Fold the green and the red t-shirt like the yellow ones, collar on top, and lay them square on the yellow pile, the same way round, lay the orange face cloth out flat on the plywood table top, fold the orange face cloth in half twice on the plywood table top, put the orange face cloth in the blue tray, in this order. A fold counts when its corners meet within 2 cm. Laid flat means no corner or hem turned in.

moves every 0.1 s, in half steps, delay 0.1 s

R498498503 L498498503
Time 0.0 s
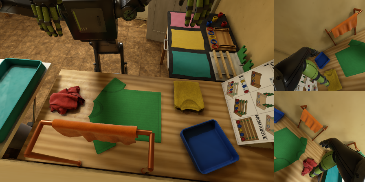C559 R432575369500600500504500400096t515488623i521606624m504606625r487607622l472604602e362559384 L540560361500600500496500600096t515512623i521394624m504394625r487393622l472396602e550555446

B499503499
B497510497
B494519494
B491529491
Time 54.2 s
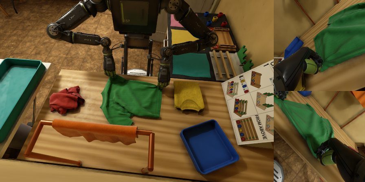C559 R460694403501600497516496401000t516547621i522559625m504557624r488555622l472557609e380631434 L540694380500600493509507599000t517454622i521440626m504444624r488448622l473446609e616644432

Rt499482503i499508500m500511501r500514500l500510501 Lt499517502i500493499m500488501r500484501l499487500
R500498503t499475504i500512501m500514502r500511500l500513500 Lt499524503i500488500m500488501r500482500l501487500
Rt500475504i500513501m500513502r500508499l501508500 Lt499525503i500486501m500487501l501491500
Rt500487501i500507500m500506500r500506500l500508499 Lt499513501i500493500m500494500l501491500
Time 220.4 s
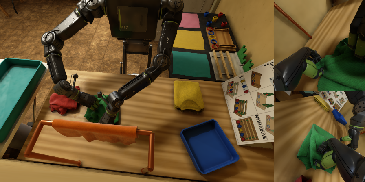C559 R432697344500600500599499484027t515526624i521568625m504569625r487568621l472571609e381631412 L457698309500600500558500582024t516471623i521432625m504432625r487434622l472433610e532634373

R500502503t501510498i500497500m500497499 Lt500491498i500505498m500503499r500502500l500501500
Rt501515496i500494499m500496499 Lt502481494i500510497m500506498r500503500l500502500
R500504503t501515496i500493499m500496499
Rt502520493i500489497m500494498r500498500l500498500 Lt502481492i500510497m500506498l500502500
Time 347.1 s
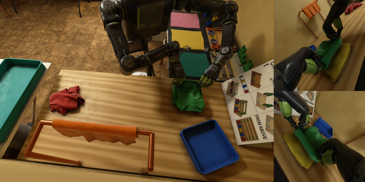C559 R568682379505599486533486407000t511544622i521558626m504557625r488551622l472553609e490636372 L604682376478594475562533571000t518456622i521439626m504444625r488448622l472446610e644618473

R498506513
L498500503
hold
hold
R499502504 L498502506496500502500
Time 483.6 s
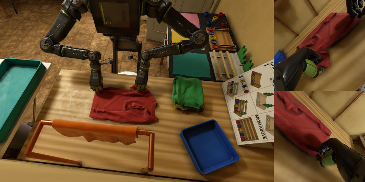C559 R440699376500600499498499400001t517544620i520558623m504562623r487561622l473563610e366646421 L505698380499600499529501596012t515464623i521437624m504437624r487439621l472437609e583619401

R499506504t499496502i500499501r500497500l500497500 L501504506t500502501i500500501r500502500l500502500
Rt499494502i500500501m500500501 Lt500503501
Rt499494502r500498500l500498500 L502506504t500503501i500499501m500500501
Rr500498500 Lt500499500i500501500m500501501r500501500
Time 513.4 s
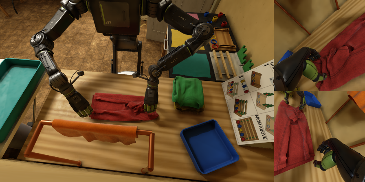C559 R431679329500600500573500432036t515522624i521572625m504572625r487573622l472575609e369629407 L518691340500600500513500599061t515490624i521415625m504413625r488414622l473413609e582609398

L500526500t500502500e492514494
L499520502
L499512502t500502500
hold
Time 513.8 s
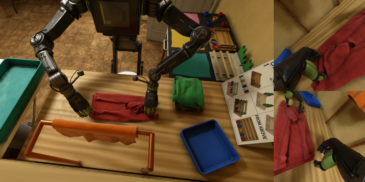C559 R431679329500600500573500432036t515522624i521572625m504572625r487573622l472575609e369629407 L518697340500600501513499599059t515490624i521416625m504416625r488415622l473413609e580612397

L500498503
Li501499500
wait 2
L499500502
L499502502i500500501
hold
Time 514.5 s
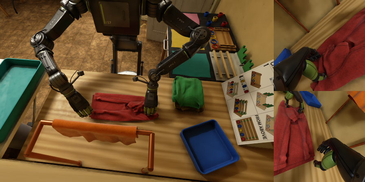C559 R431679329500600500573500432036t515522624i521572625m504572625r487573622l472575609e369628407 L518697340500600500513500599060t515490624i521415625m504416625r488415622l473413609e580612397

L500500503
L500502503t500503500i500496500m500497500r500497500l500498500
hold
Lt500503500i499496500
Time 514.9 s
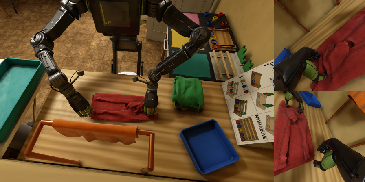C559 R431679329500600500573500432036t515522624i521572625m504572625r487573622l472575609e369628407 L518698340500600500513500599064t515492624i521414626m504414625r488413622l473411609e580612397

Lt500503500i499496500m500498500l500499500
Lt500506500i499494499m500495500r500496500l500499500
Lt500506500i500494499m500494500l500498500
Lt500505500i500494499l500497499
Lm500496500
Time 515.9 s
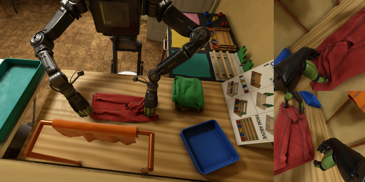C559 R431679329500600500573500432036t515522624i521572625m504572625r487573622l472575609e369629406 L518698340500600500513500599088t516504624i521401625m504402625r488404622l473406608e580612397

L500500500t500506499l499494498
Lt500501500i500497500
Lt500497501i500501501m500498500
L500500503t500493502i500505502m500500501r500503500l500502501
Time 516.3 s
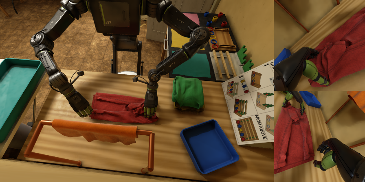C559 R431679329500600500573500432036t515522624i521572625m504572625r487573622l472575609e369629407 L518698340500600500513500599096t516510623i521395624m503396625r488400622l472401605e580612397

Lt500489502i500508502m501503500
Lt500486502i500510502m500505500
L499502502t500483502i500510502m500506500
Lt500489501
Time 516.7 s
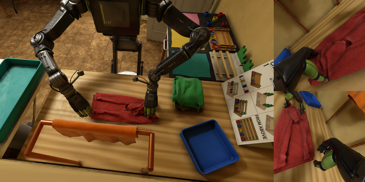C559 R431679329500600500573500432036t515522624i521572625m504572625r487573622l472575609e369629407 L518698340500600500513500599082t515498626i521402626m504399625r488403622l472403606e580612397

L499498504t500498501i500503501m500501501r500499500l500498499
L501494506t500511499i500497499m500497500r500496500l500496498
Lt500517498i500493499m500495500r500494500l500495497
L499496502t500516496i500493498
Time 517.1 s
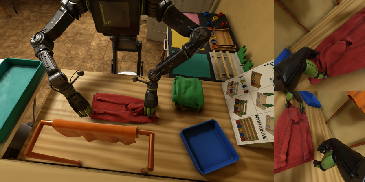C559 R431679329500600500573500432036t515522624i521572625m504572625r487573622l472575609e369629407 L518697340500600500513500599081t515498627i521403626m504400626r488400622l472401605e581612397

L499496502t500509498i500494499
Lt500506498i500494498m500496500r500496500l500497499
L499498502i500496499
L499500502l500498499
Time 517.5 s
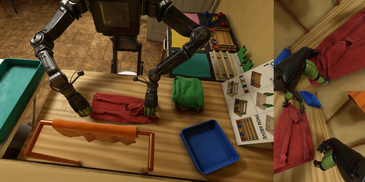C559 R431679329500600500573500432036t515522624i521572625m504572625r487573622l472575609e369628407 L518697340500600500513500599096t515511623i521395624m504395626r488395622l472397603e581612397

L499502502
Li500501500
L499500502
L500502503
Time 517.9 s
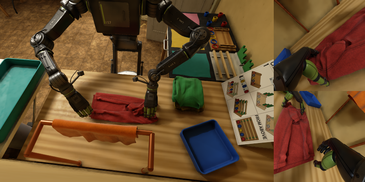C559 R431679329500600500573500432036t515522624i521572625m504572625r487573622l472575609e369628407 L518698340500600500513500599096t515512623i521394624m504394626r488393622l472396602e580612397

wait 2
Lm501500499
hold
Lm501500500
L499500502
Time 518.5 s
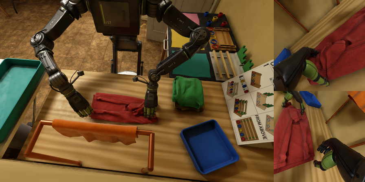C559 R431679329500600500573500432036t515522624i521572625m504572625r487573622l472575609e369629407 L518698340500600500513500599096t515512623i521394624m504394625r488393622l472395602e580613397

L499500502i500501500
hold
L499502502i500502500
Li500504501
Li500506502
L500500503i500506502
Li500507502
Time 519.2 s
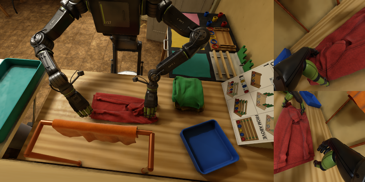C559 R431679329500600500573500432036t515522624i521572625m504572625r487573622l472575609e369629406 L518698340500600500513500599096t515512623i521398625m504394625r488393622l472395602e580613397

Li500507502
Li499507502m500499501
Li499507502
Li499506501
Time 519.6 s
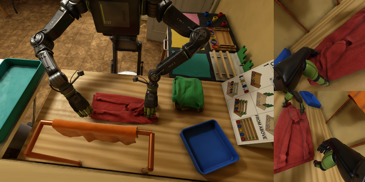C559 R431679329500600500573500432036t515522624i521572625m504572625r487573622l472575609e369629406 L518698340500600500513500599096t515512623i521402626m504394626r488393622l472395602e580613397

hold
Li500503500
Lm499498499
Li500503501
Li500502501
Li500504501
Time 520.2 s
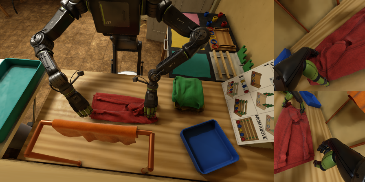C559 R431679329500600500573500432036t515522624i521572625m504572625r487573622l472575609e369629407 L518698340500600500513500599096t515512623i520403627m504393625r488393622l472395602e580613397

Li500503500
Li500502500m500499500
L500500503
hold
L500502503
Lm501500500
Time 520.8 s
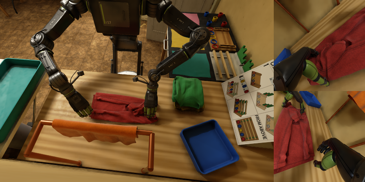C559 R431679329500600500573500432036t515522624i521572625m504572625r487573622l472575609e369629407 L518698340500600500513500599096t515512623i520403626m504393625r488393622l472395602e580613397

hold
L500500503i501503501
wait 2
L499502504i500502500
hold
Li500501500
hold
Li500503501
Li500503501m499501500
Li500502500
hold
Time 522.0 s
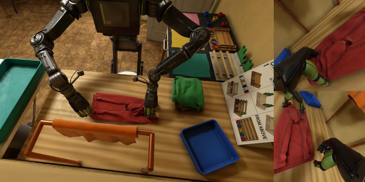C559 R431679329500600500573500432036t515522624i521572625m504572625r487573622l472575609e369629407 L518698340500600500513500599096t515512623i521403627m504394625r488393622l472395602e580613397

hold
L500500503i500503501
Li500504501
hold
L499502504i500502500
hold
Li500502501m501500500
hold
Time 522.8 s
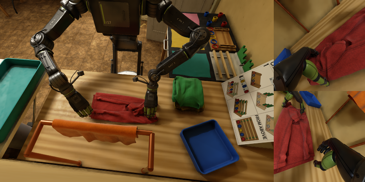C559 R431679329500600500573500432036t515522624i521572625m504572625r487573622l472575609e369629407 L518698340500600500513500599096t515512623i521403626m504394625r488393622l472395602e580613397

Li500503501
Li500502500
L499502502i500501500
L499494502
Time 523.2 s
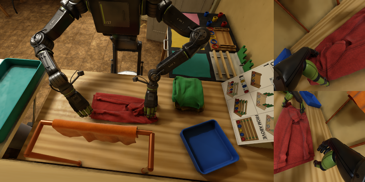C559 R431679329500600500573500432036t515522624i521572625m504572625r487573622l472575609e369629407 L518698340500600500513500599096t515512623i521404627m504394625r488393622l472395602e580613397

L499480504i499500500
L498460503
L493440503500502500500i500495499
L483434507500510500500i501492498m499500500
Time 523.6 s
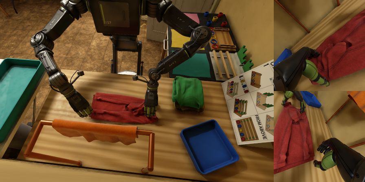C559 R431679329500600500573500432036t515522624i521572625m504572625r487573622l472575609e369629407 L517692340500600500513500599096t515512623i520404627m505394625r488393622l472395602e582609398

L466442513500520500500i501492498
L452454515501528498500e488472486
L446464518501530498500i500497499e486472482
L446472518500532500500e482478480
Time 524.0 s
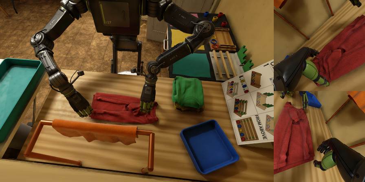C559 R431679329500600500573500432036t515522624i521572625m504572625r487573622l472575609e369628407 L510681342500600500529499596096t515512623i521395624m504394625r488393622l472395602e581603397

L447480523502532501500
L442478522500532500500t500497501i500503501m500503500r500503500l500502501
L434490524500532500500i500503501
L432496523500530500500t500490501i500509501m500511500r500510500l500507504
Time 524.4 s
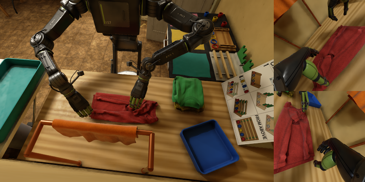C559 R431679329500600500573500432036t515522624i521572625m504572625r487573622l472575609e369628407 L497677347501600501551499586096t515511623i521395624m504395625r488395622l472397602e576601392

L434498527500528500500t500492501m500511500r500511500l500507504
L435496529500528500500t500486500i500512500m500512500r500511500e463496473
L432498530500528500500t500488500i500512500m500512500r500511500l501509504e455492470
L438498525499524502500t500488500i500512500m500512500r500511500l500510503e455492473
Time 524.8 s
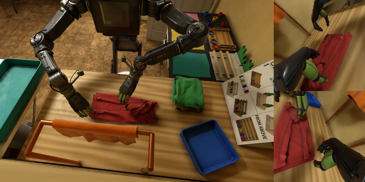C559 R431679329500600500573500432036t515522624i521572625m504572625r487573622l472575609e369628407 L483677352501600501569499573076t515498624i521407625m504408625r488407622l472404606e567600386

L453498521500516503500t500487500i500512500m500512500r500511500l500511502e467496481
L471500513502510501500t500488500i500512500m500512500r500511500l500513501e481502489
Lt500489500i500511500m500507500r500511500l500512500
Lt500498500i500505500m500505500r500505500l500504500
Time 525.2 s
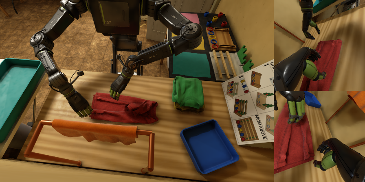C559 R431679329500600500573500432036t515522624i521572625m504572625r487573622l472575609e369628407 L473677356501600501577499564045t515483624i521423625m504423625r488421622l472419609e562600383

Lt500498500i500503500m500503500r500504499l500504500
L500496503m500501500
Rt500499500i500501500r500501500 L498498503500502500500t500493499i500505500m500502500l500502500
R500500500500498500500 L487498505497506500500t500498500i500501500m500501500
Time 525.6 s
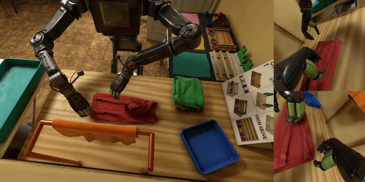C559 R431679329500600500573500432036t515522624i521572625m504572625r487573622l472575609e369628407 L474677356501600501577499564038t515480624i521427625m504427625r488427621l472425609e562600383

R500500500500494500500m500501500r500501500l500501500 L473500507497510500500t500497500i500502500
R501502498500490500500t500499500i500501500r500501500 L457502511498516503500t500501500i500499500
R501504498500488500500t500499500m500502500r500501500l500502500 L445504515498522503500t500502500i500498500m500499500r500499500l500499500
R501506498500488500500m500501500 L438508515498522503500t500503500i500497500m500498500
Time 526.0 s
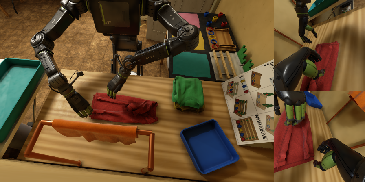C559 R431680328500600500577500436038t515521624i521573625m504573625r487574622l472575609e371629406 L466677357499600499583501556034t515477624i521429625m504428625r488427621l472425609e556601381

R501508498500486500500t500499500i500501500m500501500r500501500 L436512513498520503500t500503500i500497500r500498500e444506479
R502510497500486500500 L437512512498516503500l500499500
R504510498500484500500 L439510510498514503500
R504510498500484500500 L439514510498514503500
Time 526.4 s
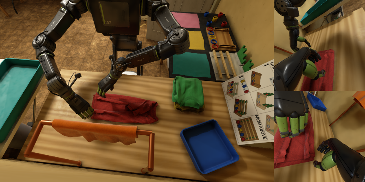C559 R431682327500600500583500444040t515520624i521574625m504574625r487575622l472577609e373630404 L452680360497600498590503544040t515480624i521426625m504426625r488425621l472424609e544603377

R504510498498484499500 L438518507498512503500
R502514497500484500500 L441522507499510502500
R502516497500484500500 L444524506499508502500e440514494
R502512497500488500500 L457522506499506502500e455516497
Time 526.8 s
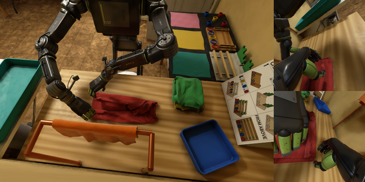C559 R431686326500600500589500455040t515520624i521574625m504574625r487575622l472577609e377632402 L439685361496600498593504536040t515481624i521426625m504426625r488425621l472423609e531607375

R503508500499492502500 L469516505499504502500e468516500
R503502502499496502500 L485508504
R502498504500498500500
hold
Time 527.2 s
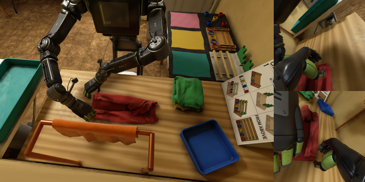C559 R432688326500600500592500460040t515520624i521574625m504574625r487575622l472577609e378632402 L432688362495600498594505534040t515481624i521426625m504426625r488425621l472423609e527609375

R502498501
hold
hold
hold
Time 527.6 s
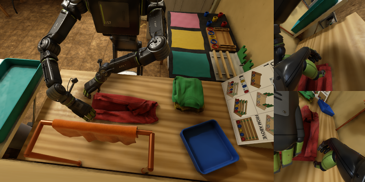C559 R432688326500600500592500460040t515520624i521574625m504574625r487575622l472577609e379632401 L432688362495600498594505534040t515481624i521426625m504426625r488425621l472423609e527609375

R503496502 L503496502
hold
L503498502
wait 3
R502506501 L502504501
R500514503 L502514501
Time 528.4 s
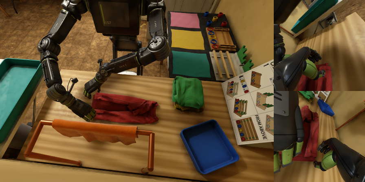C559 R432688326500600500592500460040t515520624i521574625m504574625r487575622l472577609e379633401 L433688362495600498594505534040t515481624i521426625m504426625r488425621l472423609e527609375

R502524504 L502522501502500501500
R503528502 L500526500
R503524502 L499524502
R502514504 L500516503
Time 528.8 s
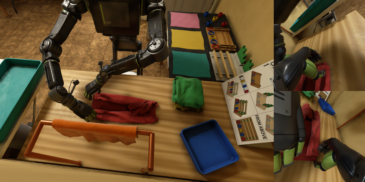C559 R432693326500600500592500460040t515520624i521574625m504574625r487575622l472577609e381635402 L432694361495600499594505534040t515481624i521426625m504426625r488425621l472423609e526613375

R500506503 L502506501
R500500503
hold
hold
hold
